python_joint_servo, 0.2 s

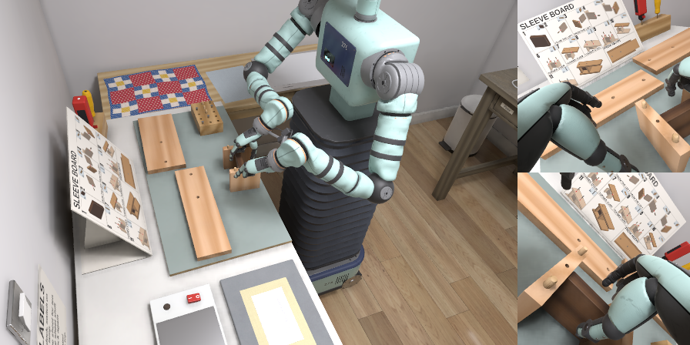R joints 48 8 -67 99 47 -127 129, 402 60 960, 10 -2 -99, 99 -11 10, 38, tips 12 6 105, 12 76 106, 5 36 60. L joints 10 26 -4 122 71 -97 58, 417 186 1010, -5 -43 -90, -99 11 1, 60, tips 13 10 103, 13 -89 104, 5 -37 63. Torso joints 368. Base. Camera 746 980 1867, -29 -65 -70, -93 36 5
right.servo_j([0.835, 0.139, -1.170, 1.725, 0.826, -2.212, 2.259])
right.gripper.move(0.038)
right.move_thumb(0.012, 0.006, 0.105)
right.move_index(0.012, 0.076, 0.106)
right.move_middle(0.005, 0.036, 0.060)
left.servo_j([0.171, 0.456, -0.076, 2.133, 1.244, -1.700, 1.012])
left.gripper.move(0.060)
left.move_thumb(0.013, 0.010, 0.103)
left.move_index(0.013, -0.089, 0.104)
left.move_middle(0.005, -0.037, 0.063)
torso.move(0.368)
base.move(0.000, 0.000, 0.000)

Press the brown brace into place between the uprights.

right.servo_j([0.803, 0.123, -1.210, 1.774, 0.754, -2.284, 2.316])
right.gripper.move(0.057)
right.move_thumb(0.013, -0.010, 0.103)
right.move_index(0.013, 0.089, 0.104)
right.move_middle(0.005, 0.036, 0.061)
